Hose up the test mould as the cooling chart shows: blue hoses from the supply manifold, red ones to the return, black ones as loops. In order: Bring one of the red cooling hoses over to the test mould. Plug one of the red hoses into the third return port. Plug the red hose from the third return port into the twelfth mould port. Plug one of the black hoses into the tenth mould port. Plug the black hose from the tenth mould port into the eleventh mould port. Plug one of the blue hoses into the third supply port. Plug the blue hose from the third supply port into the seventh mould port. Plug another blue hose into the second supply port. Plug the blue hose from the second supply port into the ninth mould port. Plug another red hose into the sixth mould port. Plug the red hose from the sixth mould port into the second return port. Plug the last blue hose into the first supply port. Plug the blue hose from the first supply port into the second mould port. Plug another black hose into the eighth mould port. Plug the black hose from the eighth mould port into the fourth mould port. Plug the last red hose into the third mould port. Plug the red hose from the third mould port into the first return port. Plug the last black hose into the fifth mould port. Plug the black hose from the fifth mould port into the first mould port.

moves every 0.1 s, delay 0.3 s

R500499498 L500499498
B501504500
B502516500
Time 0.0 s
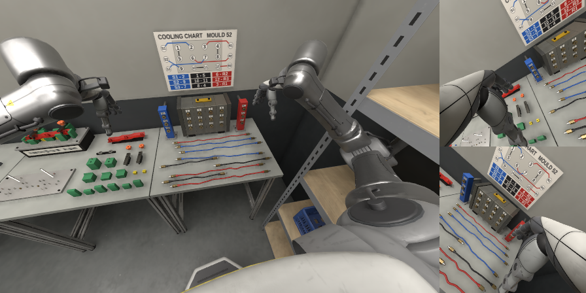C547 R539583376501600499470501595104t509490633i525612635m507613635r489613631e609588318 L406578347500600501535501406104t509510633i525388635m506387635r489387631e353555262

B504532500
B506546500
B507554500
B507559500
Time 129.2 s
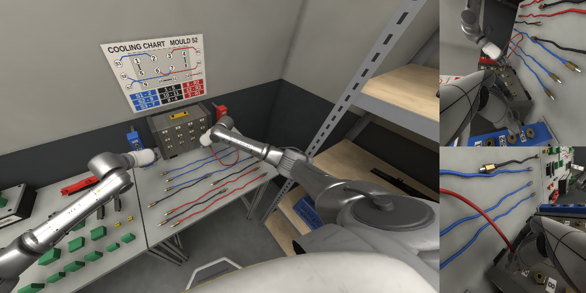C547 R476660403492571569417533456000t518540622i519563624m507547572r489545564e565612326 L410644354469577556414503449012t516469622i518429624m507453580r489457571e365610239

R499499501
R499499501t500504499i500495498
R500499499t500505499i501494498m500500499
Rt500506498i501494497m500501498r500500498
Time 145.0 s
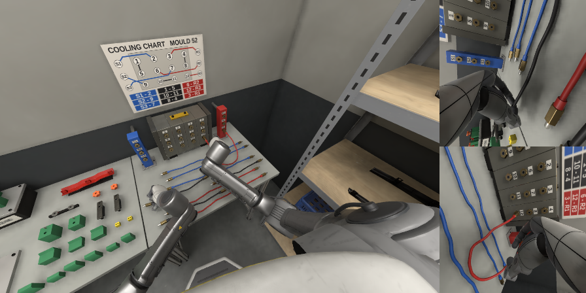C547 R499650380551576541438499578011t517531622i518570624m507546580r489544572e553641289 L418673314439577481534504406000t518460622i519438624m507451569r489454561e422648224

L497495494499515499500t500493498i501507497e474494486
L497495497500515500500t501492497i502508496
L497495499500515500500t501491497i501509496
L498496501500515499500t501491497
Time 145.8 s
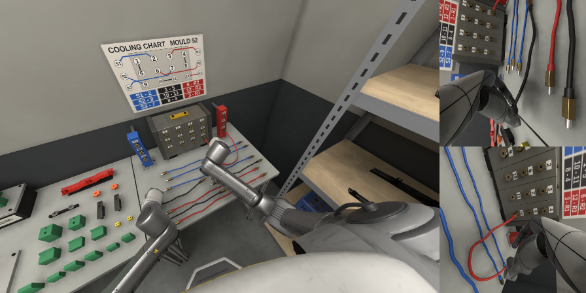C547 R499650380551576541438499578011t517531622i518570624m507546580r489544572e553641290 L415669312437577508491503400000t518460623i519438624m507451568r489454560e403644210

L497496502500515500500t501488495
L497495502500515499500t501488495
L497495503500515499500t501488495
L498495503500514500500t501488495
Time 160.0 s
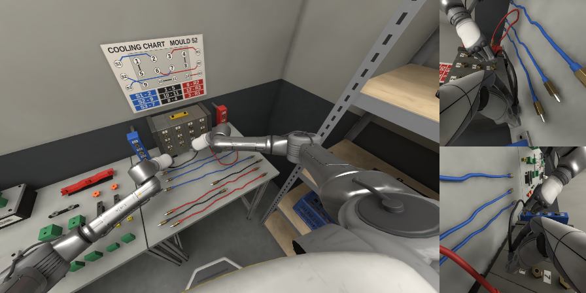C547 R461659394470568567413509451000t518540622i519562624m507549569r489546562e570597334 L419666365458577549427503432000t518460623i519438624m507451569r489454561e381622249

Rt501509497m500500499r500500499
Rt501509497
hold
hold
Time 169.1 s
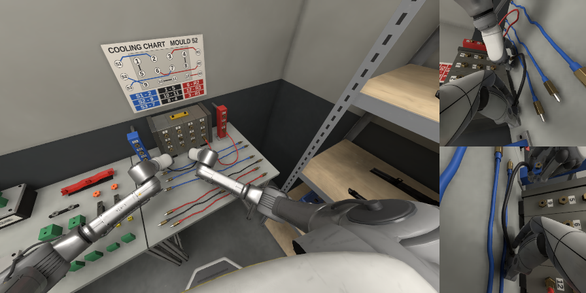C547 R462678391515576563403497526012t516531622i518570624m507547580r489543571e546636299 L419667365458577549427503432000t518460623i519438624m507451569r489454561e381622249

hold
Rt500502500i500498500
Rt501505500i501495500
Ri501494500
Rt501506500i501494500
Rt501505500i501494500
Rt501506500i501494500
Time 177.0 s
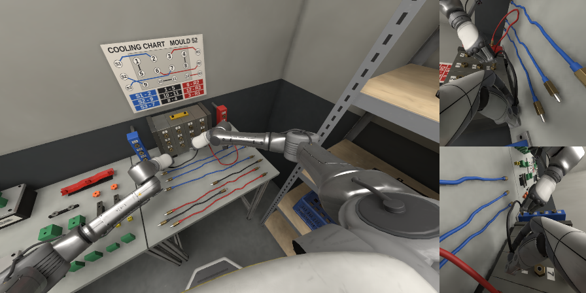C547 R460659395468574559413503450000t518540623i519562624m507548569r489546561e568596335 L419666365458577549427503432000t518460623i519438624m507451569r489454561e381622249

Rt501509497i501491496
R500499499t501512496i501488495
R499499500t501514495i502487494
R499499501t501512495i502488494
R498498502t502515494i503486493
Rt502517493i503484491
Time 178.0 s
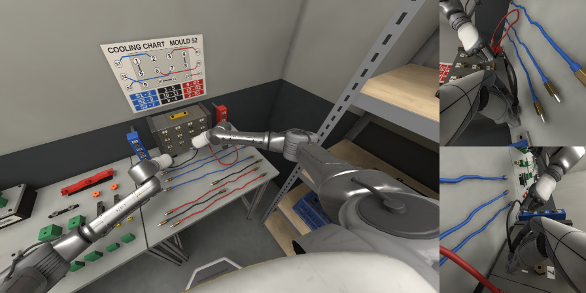C547 R460660395468574559413503450000t518540622i520561624m507548568r489546560e567596335 L419666365458577549427503432000t518460623i519438624m507451569r489454561e380622249

Rt503525488
R497498503t503525488
R496498503t503525488
R496497504t503525488
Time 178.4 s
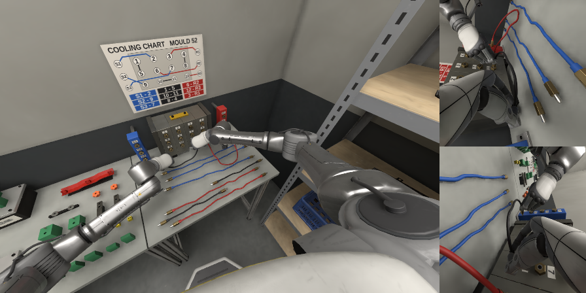C547 R460660396468574559413503450000t518540622i519561624m507548568r489546560e566596336 L418666365458576549427503432000t518460623i519438624m507451569r489454561e380622249

R496497504t503525489
R495497505t503525489
R495498505t503525489
R495498505t503525489
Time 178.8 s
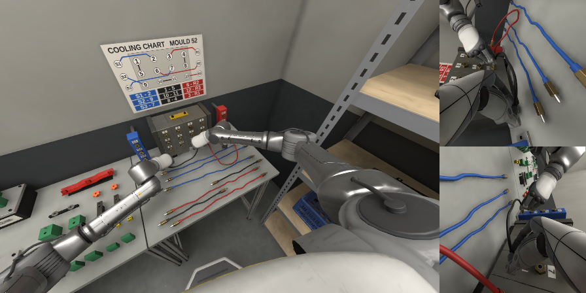C547 R459660397469574559413503450000t518540622i519561624m507548568r489546560e565596336 L418666365458576549427503432000t518460623i519438624m507451569r489454561e380622250

R495498505t503525489
Rt503525489
R495497505t503525489
R495498505t503525489
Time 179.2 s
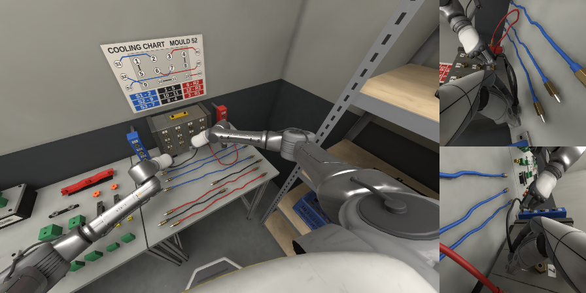C547 R459660397469574559413503450000t518540622i519561624m507548568r489546560e564596336 L418666365458577549427503432000t518460623i519438624m507451569r489454561e380622249

Rt503525489
Rt503525489
Rt503525489
Rt503525489
Rt503525489
Rt503525489
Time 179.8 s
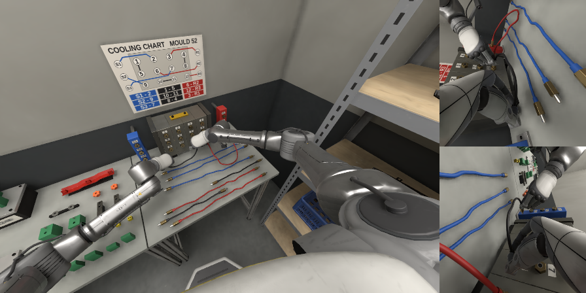C547 R459660398469575559413503450000t518540622i519561624m507548568r489546560e563596337 L418666366458576549427503432000t518460623i519438624m507451569r489454561e380622250

R496497503t503525489
R497497502t503525489
R498497501t503525489
R499497499t503525489
R499497498t503525489
R500498497t503525488
R501498496t503525488
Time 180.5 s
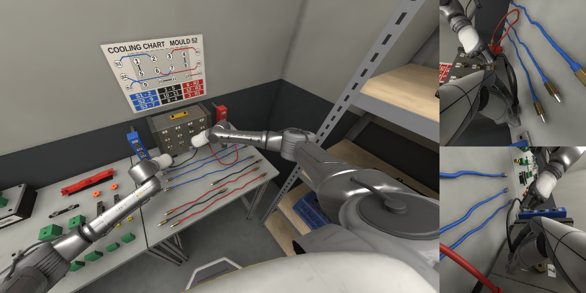C547 R459660397469574559413503450000t518540622i519561624m507548568r489546560e564596336 L418666365458577549427503432000t518460623i519438624m507451569r489454561e380622249

R501498495t503525488
Rt503525488
R501498495t503525487i505477485
Rt503526487
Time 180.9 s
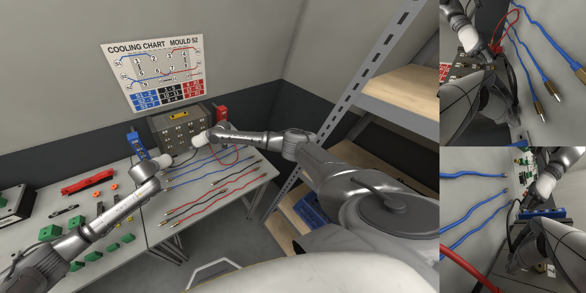C547 R460660396468574559413503450000t518540623i519561624m507548568r489546560e566596335 L419667365458577549427503432000t518460623i519438624m507451569r489454561e381622249

Rt503526487
Rt503526487
Rt503526487
Rt503526487
Rt503526487
Rt503525488i505477486
R501498497t502516492i503485491m500499503r500499503
R500498498t500502497i501499497m500498508r500499506
Rt499492499i499508499m500499507r500498510
Rt499491500i499509500m500500505r500498507
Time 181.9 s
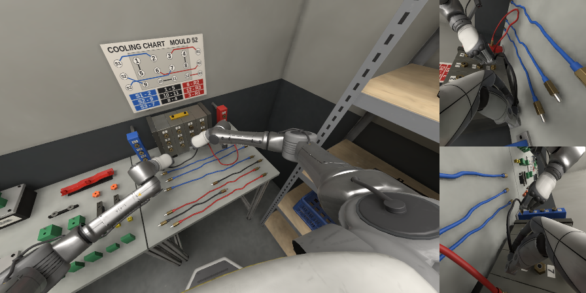C547 R460659396468574559413503450000t518540623i519561624m507548568r489546560e566596335 L419666364458577549427503432000t518460623i519438624m507451569r489454561e381622248

Rt498491501i498509501m500500502r500499505
Rt499496500i499503500m499500505
Rt500499500
Rt500501500i500499500
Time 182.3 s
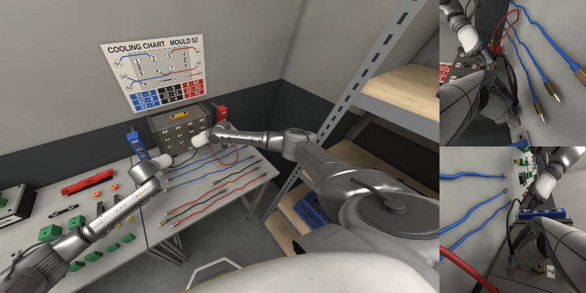C547 R459659396468574559413503450007t517534622i518567623m507547575r489544570e566596336 L419666365458577549427503432000t518460623i519438624m507451569r489454561e381622249

hold
hold
R500494498 L505498500500501500500
R501489497 L509497502500502500500
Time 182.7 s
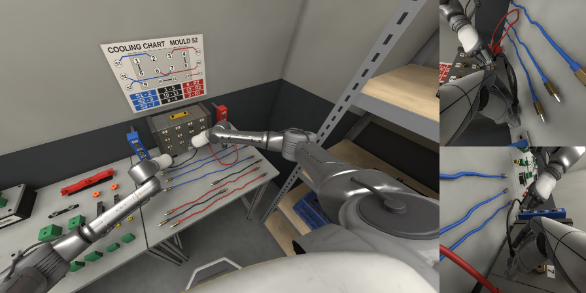C547 R459659396468574559413503450012t516531622i518571624m506546580r489544571e566596335 L419666365458577549427503432000t518460623i519438624m507451569r489454561e381622249

R502484498499500501500 L515495504500503500500
R504483498 L518494506500504500500
R506485501498499503500 L520494506500505500500
R510488503496498505500 L520494506500505500500
R512491506495498508500 L520494507500505500500
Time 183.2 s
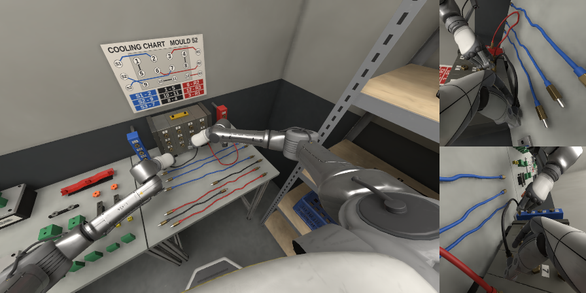C547 R460656396468574559413502450012t516531622i518571624m506546580r489544571e567594336 L422666366459577549425503433000t518460623i519438624m507451569r489454561e382622251

R513493508494497509500 L520495508500505500500
R515494509493497510500 L519495509500504500500
R515493510493497510500 L518496510500504500500
R514495508494497509500 L517496511500504500500
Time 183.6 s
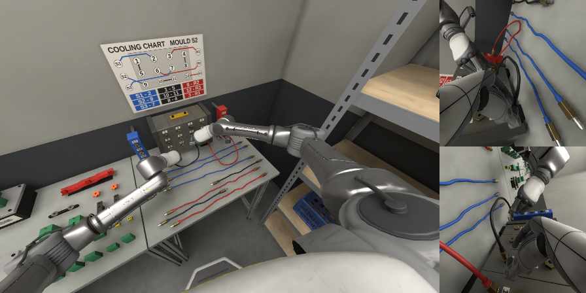C547 R463651398462574555415494448012t516531622i518571624m506546580r489544571e571592336 L430664369462577552421503439000t518460623i519438624m507451569r489454561e384620256

R511496507495498507500 L517496512500504500500
R508497504496498505500 L516496513500503499500
R505496502497499504500 L515496513501503499500
R502497500 L512497512501503500500
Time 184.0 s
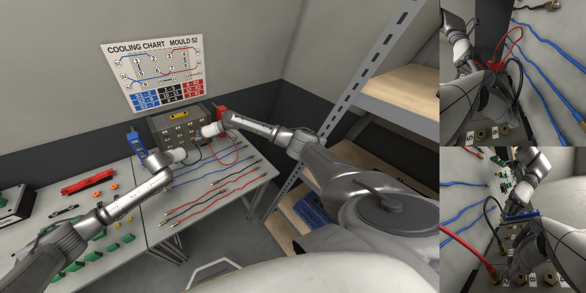C547 R468649401449573546419478446012t516531622i518571624m506546580r489544571e571596334 L438662374465577554418502443000t518460623i519438624m507451569r489454561e387619262

R500498499499500501500 L511497509500503500500
L509497506
L507498504
hold
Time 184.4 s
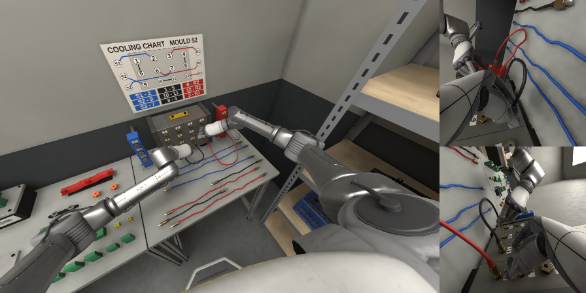C547 R471648403444572542421470446012t516531622i518571624m506546580r489544571e570598333 L444662380468576556415503447000t518460623i519438624m507451569r489454561e391617268

L501498500501501500500
hold
R500499498
hold
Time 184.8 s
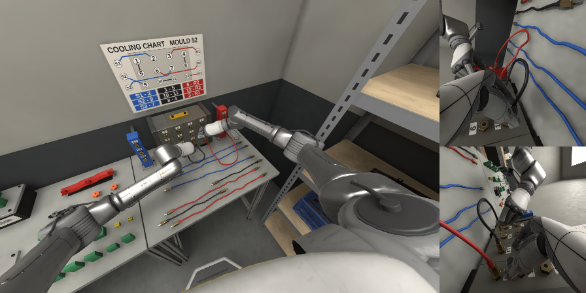C547 R470648403444572541421470446012t516531622i518571624m506546580r489544571e570598333 L447661382469577556414503448000t518460623i519438624m507451569r489454561e393616271

hold
hold
L499499499502499501500
L499499499504499502500
L499499499505499503500
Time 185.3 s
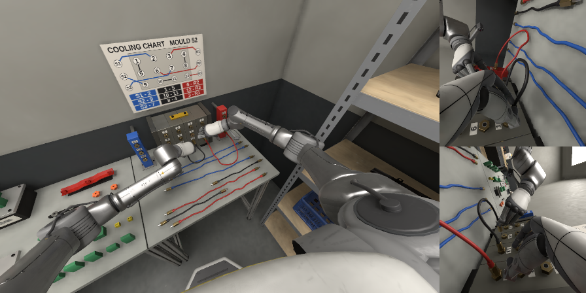C547 R471648403444572542421470446012t516531622i518571624m506546580r489544571e570598333 L447661382469576557414503449000t518460623i519438624m507451569r489454561e393615271

L499498500505499503500
L499498500
hold
hold
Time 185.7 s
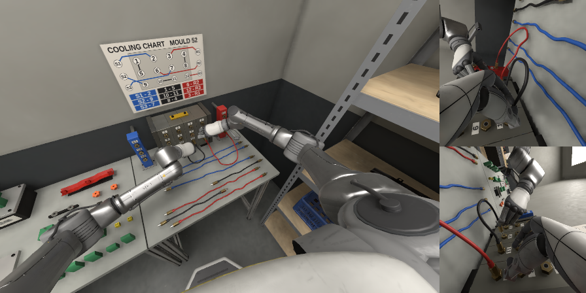C547 R471648403444572541421470446012t516531622i518571624m506546580r489544571e570598333 L446661383466572560414503448000t518460623i519438624m507451569r489454561e394618269

hold
L500499499
L499498500
L499498501
L499498501
L499498501
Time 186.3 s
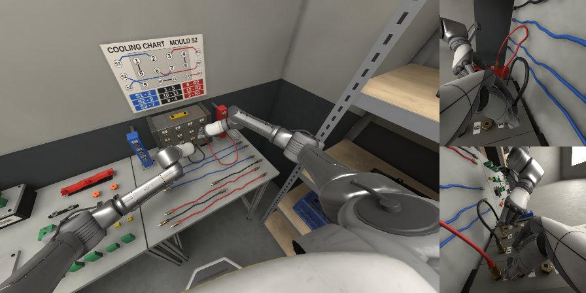C547 R471648403444572541421470446012t516531622i518571624m506546580r489544571e570598333 L446661383465571561415503448000t518460623i519438624m507451569r489454561e395619269

hold
L499499500
hold
L499499500
